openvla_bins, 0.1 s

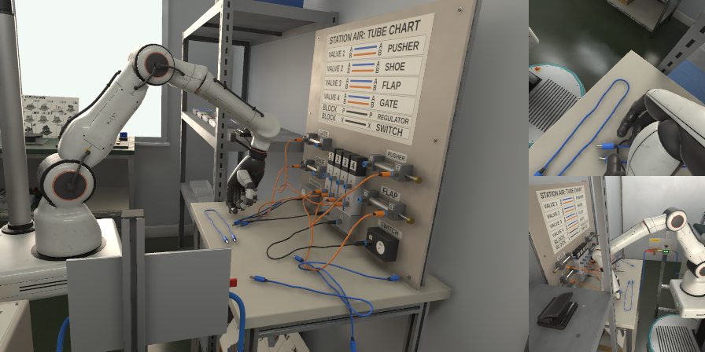R -82 122 1205, 1 93 -36, -53 31 79, 17, tips 24 39 155, 24 94 157, 9 62 105, -14 57 94, -31 55 85. Base. Camera 1311, 8 -97 -24

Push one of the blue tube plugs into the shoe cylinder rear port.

128 130 128 134 127 133 32 128 128 128 128 128 128 128 128 128 128 128 128 128 128 128 128 128 128
